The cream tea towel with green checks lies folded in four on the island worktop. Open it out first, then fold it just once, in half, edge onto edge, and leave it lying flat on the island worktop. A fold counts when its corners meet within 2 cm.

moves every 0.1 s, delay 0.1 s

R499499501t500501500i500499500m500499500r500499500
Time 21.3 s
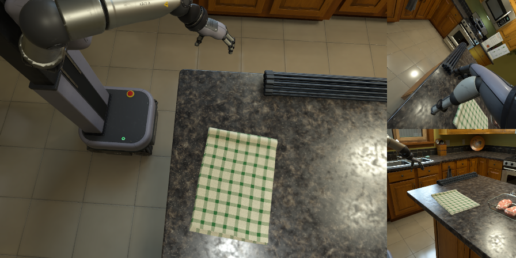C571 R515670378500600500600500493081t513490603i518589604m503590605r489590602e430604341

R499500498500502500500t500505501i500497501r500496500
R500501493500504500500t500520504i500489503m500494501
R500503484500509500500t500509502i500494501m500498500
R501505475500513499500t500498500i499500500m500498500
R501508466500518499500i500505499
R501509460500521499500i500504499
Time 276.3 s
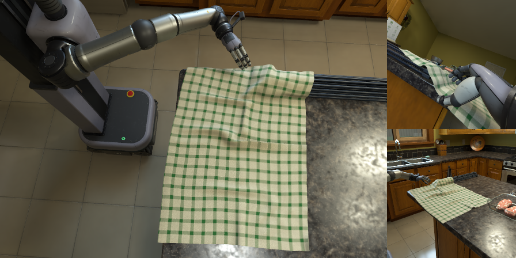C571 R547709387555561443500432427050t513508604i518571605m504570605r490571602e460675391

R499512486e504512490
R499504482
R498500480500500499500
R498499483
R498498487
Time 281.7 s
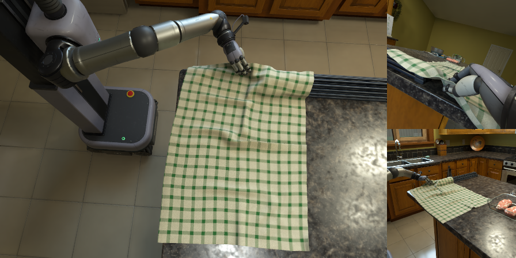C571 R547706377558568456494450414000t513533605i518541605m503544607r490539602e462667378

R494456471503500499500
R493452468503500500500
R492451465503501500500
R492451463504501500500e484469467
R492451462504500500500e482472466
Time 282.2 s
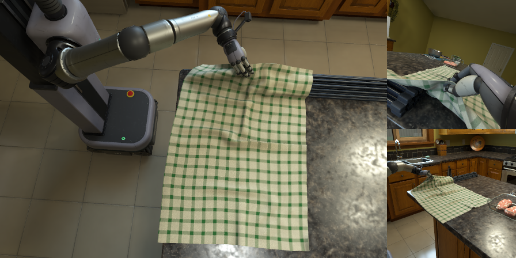C571 R545690365559569459493453412000t513533605i518541605m503544607r490539602e458653366

R492452461504500500500e481475467
R491453460504500499500
R491453460504500499500
R491453459
R491454459503500500500t507540473
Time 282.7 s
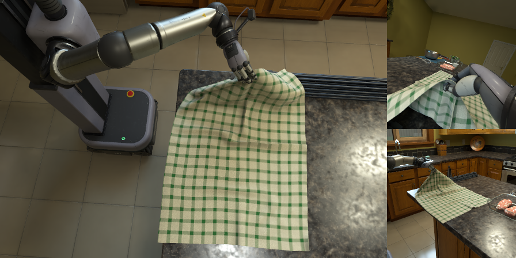C571 R542670349559572463493459409000t513535604i518541605m503544607r490539602e451643353

R491455459504500500500
R491455459504500500500e484491478
R491454459504500499500e486494481
R491455458504500499500e488495484
R491457458504500499500e490496487
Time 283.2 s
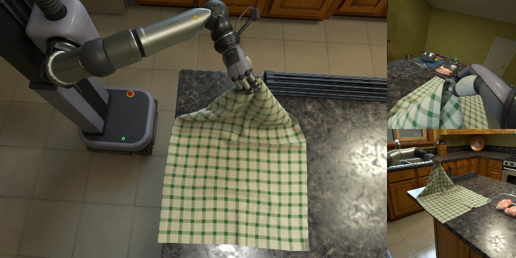C571 R539652332559573467493464407000t513535604i518541605m503544607r490539602e443637344

R491461458504500499500
R492473457503500499500
R492487456503500500500
R493504456503500500500
R493516459503500500500
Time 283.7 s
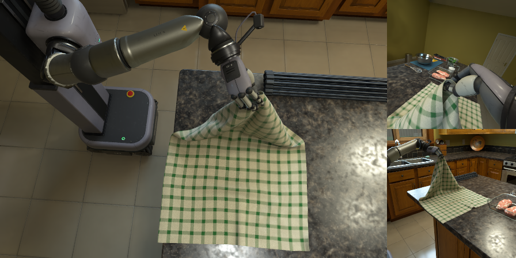C571 R536638313560575471493469405000t513536604i518542605m503544607r490539602e439637338

R495519468
R496516477502500499500
R497509488
hold
hold
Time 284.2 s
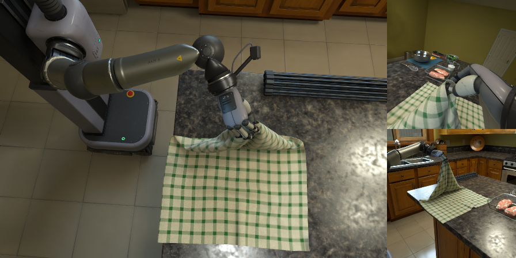C571 R534645300560575474493472404000t513536604i518542605m503544607r490539602e436639330

hold
hold
hold
hold
R499499502
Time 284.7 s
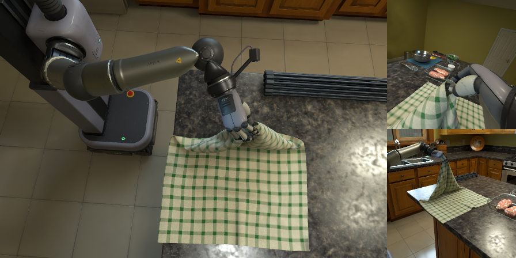C571 R534645300560575474493472404000t513536604i518542605m503544607r490539602e436639330

hold
hold
hold
hold
hold
